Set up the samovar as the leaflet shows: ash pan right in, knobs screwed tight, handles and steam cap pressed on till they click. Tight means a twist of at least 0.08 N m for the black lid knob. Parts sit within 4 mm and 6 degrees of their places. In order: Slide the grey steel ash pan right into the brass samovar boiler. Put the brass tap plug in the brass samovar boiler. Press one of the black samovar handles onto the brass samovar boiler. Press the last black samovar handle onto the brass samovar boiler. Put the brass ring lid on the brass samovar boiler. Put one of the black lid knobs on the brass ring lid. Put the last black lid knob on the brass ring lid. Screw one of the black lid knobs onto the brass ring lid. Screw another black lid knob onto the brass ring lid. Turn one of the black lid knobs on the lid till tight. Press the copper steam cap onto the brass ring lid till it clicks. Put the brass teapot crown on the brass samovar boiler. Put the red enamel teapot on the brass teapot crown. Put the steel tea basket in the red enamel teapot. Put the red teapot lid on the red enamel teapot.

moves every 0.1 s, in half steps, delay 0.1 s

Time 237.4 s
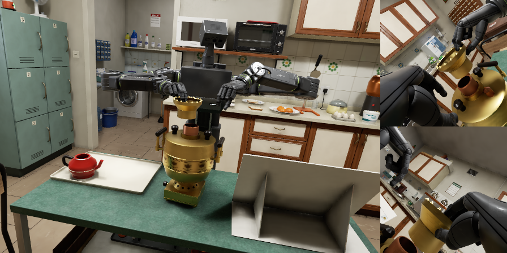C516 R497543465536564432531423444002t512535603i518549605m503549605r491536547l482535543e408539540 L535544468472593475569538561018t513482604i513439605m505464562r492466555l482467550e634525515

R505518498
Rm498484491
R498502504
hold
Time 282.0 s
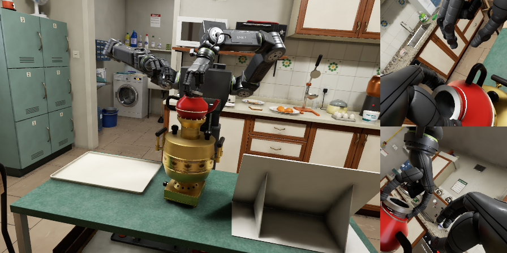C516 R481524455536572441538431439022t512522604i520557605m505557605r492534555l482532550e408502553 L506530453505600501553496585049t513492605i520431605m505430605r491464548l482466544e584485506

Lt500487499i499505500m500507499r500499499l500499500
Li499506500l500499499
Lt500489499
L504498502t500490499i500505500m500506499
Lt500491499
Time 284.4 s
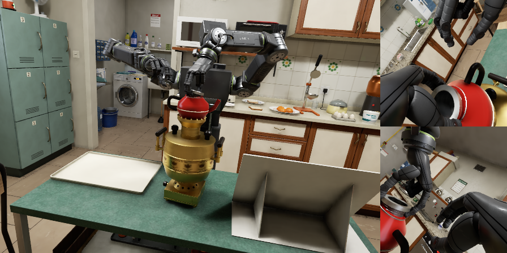C516 R481524456536572441538431439022t512522604i520557605m505557605r492534555l482532550e408502553 L507531454504600501559497581048t513491604i519431605m505430605r492465549l482466544e587487506

Lt499491499i500504500m501505499
hold
Lt500492500
Lt500493500i500503500
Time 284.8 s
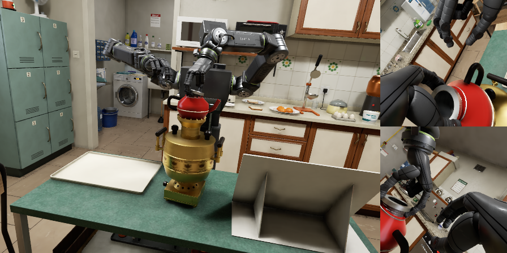C516 R481524456536572441538431439022t512522604i520557605m505557605r492534555l482532550e408502553 L507531454504600501560497580048t512492604i519431605m505430605r492464548l482465543e587487506

L501502503501504498500m500504499r500501501l500501501
L503504503501508498500t500491499m500505499
L503504503500510500500t501489499i500504500
L504502502500510500500t501488499r500499499l500499499
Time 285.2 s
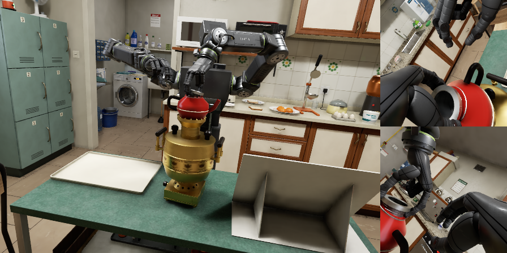C516 R481524456536572441538431439022t512522604i520557605m505557605r492534555l482532550e408502553 L507531454504600501561496579049t512492604i519431605m505430605r492465548l482466544e587487505

L504502502500510500500t500490499
L501502503501510498500t500491499
L501502503501508498500t499492500i500504500
Li500503500
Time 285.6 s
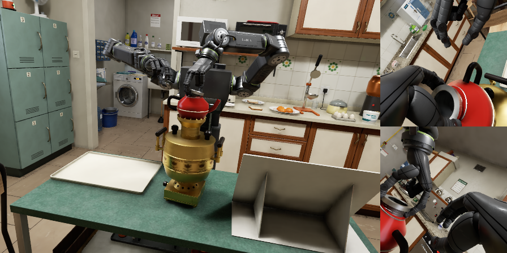C516 R481524456536572441538431439022t512522604i520557605m505557605r492534555l482532550e408502553 L507531454504600500566497575048t513492604i520431605m505430605r492464547l481465543e588489505

Lt500493500m500504500l501501501
Lt500491499m500505499r500501501
Lt500488499i500504500m500506499
Lt500490499m500505499r499500500
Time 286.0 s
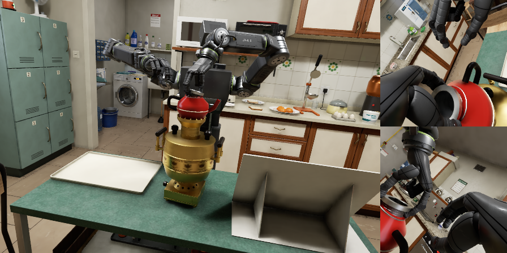C516 R481524456536572441538431439022t512522604i520557605m505557605r492534555l482532550e408502553 L507531454505600500567497574049t513492604i520431605m505430605r492464548l482465544e588489504

Lt500496500i500502500m500502500r500499499
L501500503t500501500i499500500m500500501
L501498503t500501500i500499500m500499500
Lt500502500i500498500m500498500
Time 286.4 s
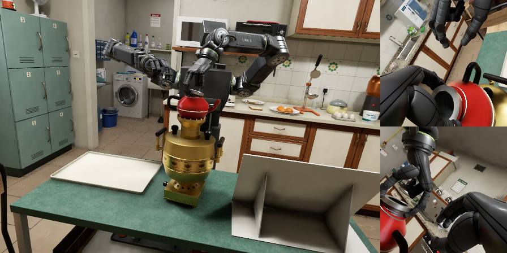C516 R481524456536572441538431439022t512522604i520557605m505557605r492534555l482532550e408502553 L507531454505600501567496574050t512493604i520431605m505430605r492464548l482466544e588489504

Lt500502500i500497500m500497500
Lt500504500i500495500m500496500
Lt500505500i500493500m500494500r500502503l500501502
Lm500494500r500501503l501502502
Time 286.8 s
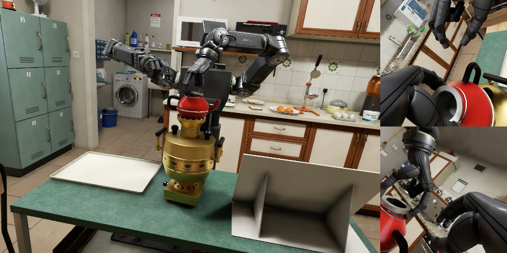C516 R481524455536572441538431439022t512522604i520557605m505557605r492534555l482532550e408502553 L507530454505600501567496574057t512496604i520427605m505426605r492464548l482466544e588489504

Lt500502500m500497500r500502505l500501504
Lt500501500m500499500r500500503
Lt500503500i500497500m500497500r499500503
Lr500500502l500500501
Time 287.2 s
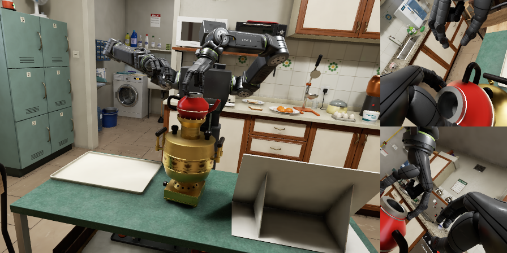C516 R481524456536572441538431439022t512522604i520557605m505557605r492534555l482532550e408502553 L507530454505600501567496574064t512499604i520422605m505422605r492466552l482467548e588489504

Lm500498500r500500502l500500501
Li500499500l500500501
Lr500500501l500500501
Lr500501501l500500501
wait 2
L504496502
L504488502
L504474502e495490506
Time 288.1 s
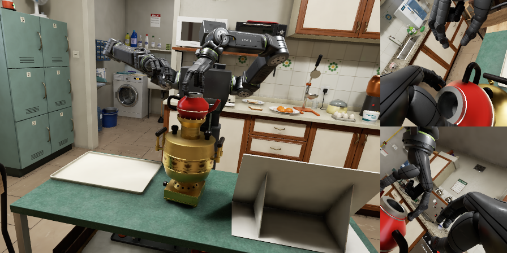C516 R481524456536572441538431439022t512522604i520557605m505557605r492534555l482532550e408502553 L507530454505600501567496574070t512502604i520419605m505419605r492466556l482467550e588489504

L503458503
L504436506
L515424511t500497500i500503500m500503500
L551452518499502502500t500491500i500509500m500508500
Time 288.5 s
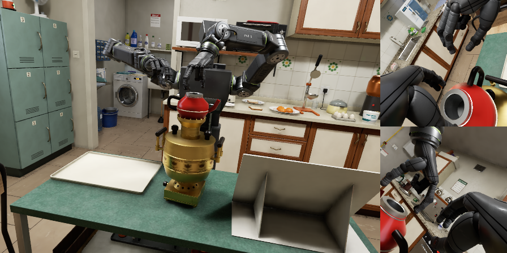C516 R481524456536572441538431439022t512522604i520557605m505557605r492534555l482532550e408502553 L507524454505600501567496574070t512502604i520419605m505419605r492466556l482467550e587487506

L592498524499504502500t500487500i500512500m500512500e588506520
L619538529499506502500t500488500i500512500m500512500e618522525
L626558532502508501500t500489500i500511500m500512500e623534529
L621568534502510501500t500496500i500502500m500502500e619546529
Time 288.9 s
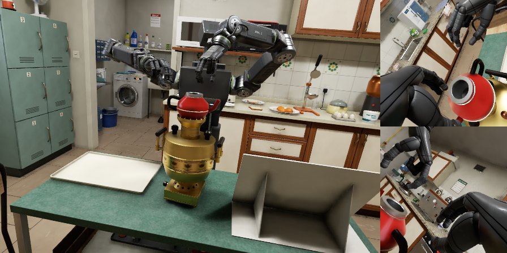C516 R481524456537572441538430439022t512522604i520557605m505557605r492534555l482532550e408502553 L516519457504600500568497573050t512492604i520429605m505429605r492466556l482467550e600487510

L614572534502510501500t500501500i500501500m500501500e612556533
L611576536502510501500t500497500i500503500m500503500e608564537
L609580540502510501500t501495499m500505499r500500499e603570544
L606582543502510501500t500499500i500502500m500502500r499500500e596574550
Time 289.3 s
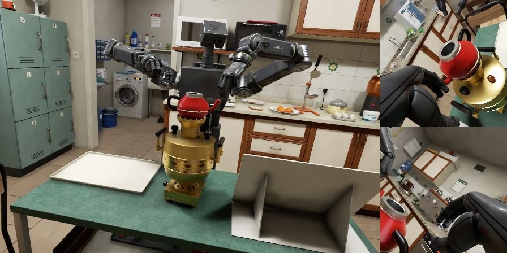C516 R481524455536572441538431439022t512522604i520557605m505557605r492534555l482532550e409502553 L537531462503600500572498569039t512487604i520435605m505434605r492466556l482467550e620496516

L602586546500512500500t500497500i500502500m500502500r499500500e589578555
L599592544502512501500t500492499i500505499m500504499r500500499l501500499
L595596543502512501500t500498500i500501500m500501500r501500500l501500500
L590598543502512501500t500502500i500499500m500499500
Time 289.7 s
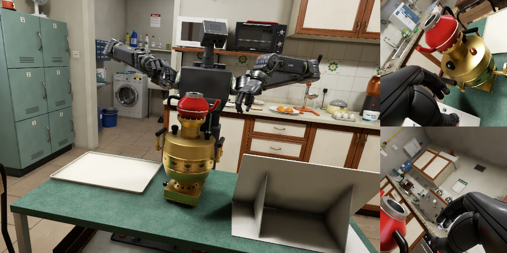C516 R481523456536572441538431439022t512522604i520557605m505557605r492534555l482532550e408502553 L558548470502600499577499564029t513481604i520440605m505440605r491466555l482467550e637509525

L586600543502512501500r500500501l500500501
L585600540502512501500i500498500
L585602536500512500500
L588602528500510500500
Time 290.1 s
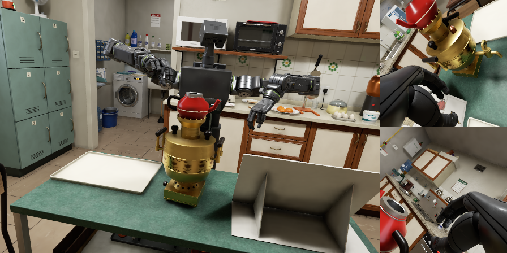C516 R481524455536572441538431439022t512522604i520557605m505557605r492534555l482532550e408502553 L574565477501600500581499558031t513483604i520439605m505439605r492466556l482467550e648526539

L592600526500510500500
L592596524503510499500
L590594525500510500500
L587596521500508500500
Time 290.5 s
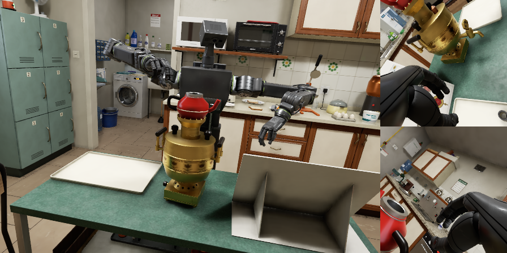C516 R481523455536572441538431439022t512522604i520557605m505557605r492534555l482532550e408502553 L590583481500600500585500553032t513483604i520438605m505439605r492466556l482467550e652537552

L583598520500508500500
L570600516e502494510
L552596512501504498500e501484492
L529576509e499484482
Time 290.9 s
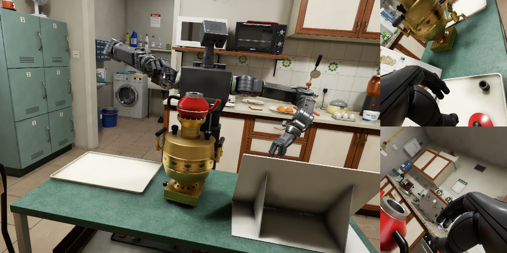C516 R481523456536572441538431439022t512522604i520557605m505557605r492534555l482532550e408502553 L604601484499600500588501548032t513483604i520438605m505439605r492466556l482467550e653540560

L513552506e499492482
L503524503
hold
hold
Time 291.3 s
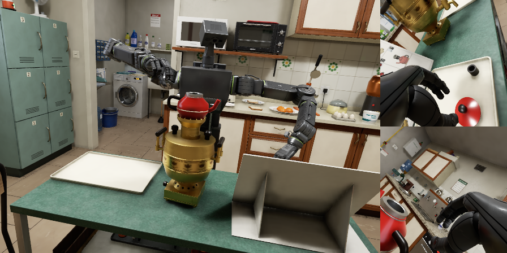C516 R481524455536572441538431439022t512522604i520557605m505557605r492534555l482532550e408502553 L608612485500600501588500548032t513483604i520438605m505439605r492466556l482467550e653538557

hold
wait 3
L495498502
hold
L495498502
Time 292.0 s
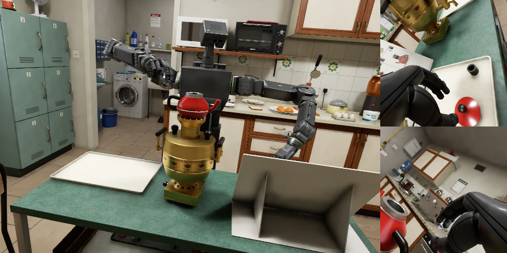C516 R481524455536572441538431439022t512522604i520557605m505557605r492534555l482532550e408502553 L608612485500600501588500548032t513483604i520438605m505439605r492466556l482467550e653538557

hold
hold
hold
L497516501500502500500
L498532499498502499500
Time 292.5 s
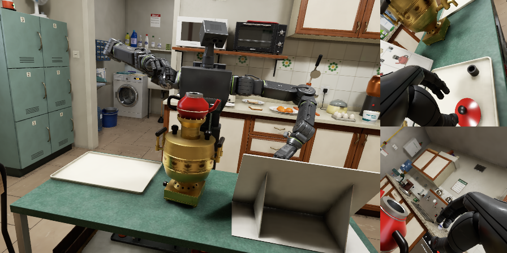C516 R481523455536572441538431439022t512522604i520557605m505557605r492534555l482532550e408502553 L608612485500600501588500548032t513483604i520438605m505439605r492466556l482467550e653538557

L498548499
L498554499
L499552502
L499544502t500497500i500502500m500502500
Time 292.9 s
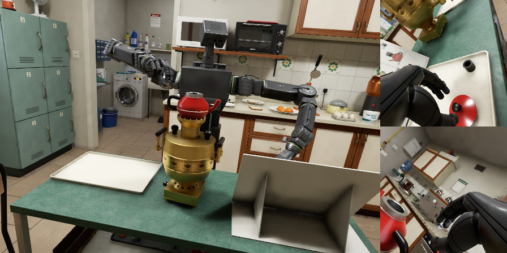C516 R481524455536572441538431439022t512522604i520557605m505557605r492534555l482532550e408502553 L607620485500600500588500547032t513483604i520438605m505439605r492466556l482467550e652538552

L499528502t500492500i500508500m500508500
L499516502t500488500i500511500m500511500
Lt500489500i500511500m500511500
Lt500497499i500502499m500501499r500500499
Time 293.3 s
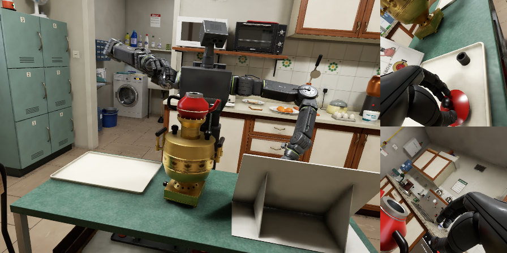C516 R481524455536572441538431439022t512522604i520557605m505557605r492534555l482532550e408502553 L607626485500600500588500547023t513478604i520443605m505443605r492466556l482467550e651538548

Lt501493497i499503498m500503498r500500498l500500498
Lt501487495i499505498m500505497r500500497
Ll501500498
L497494501t500494499i500504499m500503499r500500498l501500498
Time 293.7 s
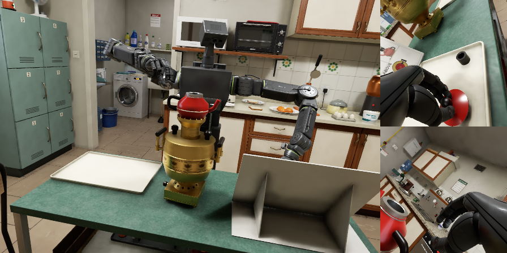C516 R481523455536572441538431439022t512522604i520557605m505557605r492534555l482532550e408502553 L607626485500600500588500547010t513471603i520449604m505449604r492466554l482467549e651538548

L497480501r500500498
L497464501m499504499r500500498l500500498
L497452501t501493498i499504499r500500498l500500498
L497452503
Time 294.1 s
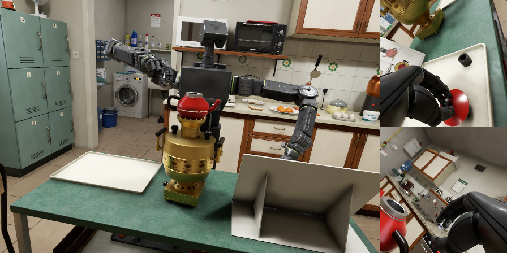C516 R481524455536572441538431439022t512522604i520557605m505557605r492534555l482532550e408502553 L607624484500600500588500547010t513471604i520449605m505449604r492467552l483467547e652538550

L497466503t501492498m500504499r500500498l500500498
hold
hold
Li499505498m500505498r500499499l500499499
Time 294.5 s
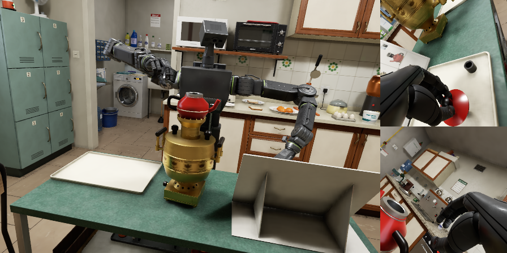C516 R481523456536572441538431439022t512522604i520557605m505557605r492534555l482532550e408502553 L607617485500600500588500547009t513471604i520449605m505449605r492467549l482467544e652538553

hold
L499496502
L500486500t500491497i499504499r500499499l500499499
L498472499
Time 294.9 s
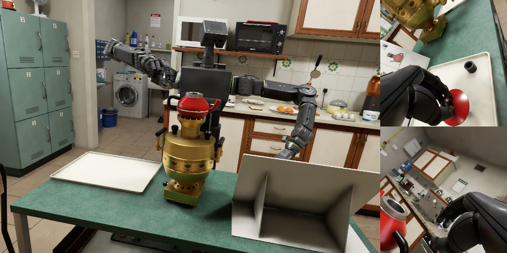C516 R481524455536572441538431439022t512522604i520557605m505557605r492534555l482532550e408502553 L607617485500600500588500547009t513471604i520450604m505450605r492466548l482466544e652538553

L488446497
L476424494
L459404488i500505499r499499499
L444394484t500490497i500506499
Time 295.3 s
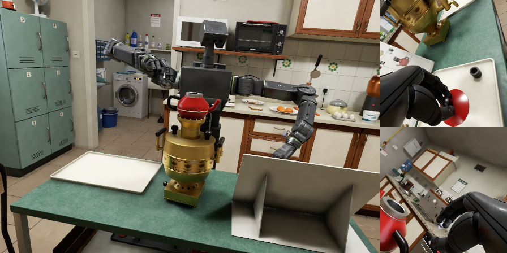C516 R482523455536572441538431439022t512522604i520557605m505557605r492534555l482532550e408502553 L605609484500600500588500547009t513471604i519449605m505450605r492465548l482465543e653538556

L434390481t500489496i499506498m500506498
L431388478t500487496i499507498r500499500
L430388475m500506497
L428388474
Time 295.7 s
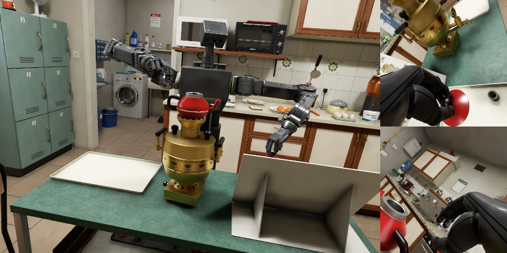C516 R481523455536572441538431439022t512522604i520557605m505557605r492534555l482532550e408502553 L596593481501600500588500547008t512471604i520450605m505450605r491464547l482465543e652536553

L423388476501500503500m500507497
L418388478
L413390479e471454423
L413394479e464446423
